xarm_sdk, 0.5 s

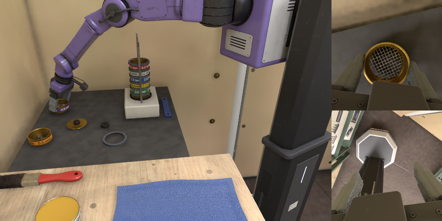R 291 -79 1126, 0 0 -100, 34 -94 0, 94. L 559 652 818, 27 26 -93, 69 -72 0, 77. Base. Camera -528 729 1339, 76 -42 -49, -48 -88 -1
right.set_servo_cartesian([290.8, -79.2, 1126.2, -179.9, 0.1, 19.8])
right.set_gripper_position(850)
left.set_servo_cartesian([559.2, 651.8, 817.5, 179.8, -22.1, 43.9])
left.set_gripper_position(697)
base.move(0.0, 0.0, 0.0)

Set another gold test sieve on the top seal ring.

right.set_servo_cartesian([290.3, -80.0, 1126.3, -179.9, 0.0, 19.8])
left.set_servo_cartesian([524.7, 581.4, 903.9, 179.6, -21.0, 48.6])
left.set_gripper_position(592)
base.move(0.0, -0.1, 0.0)
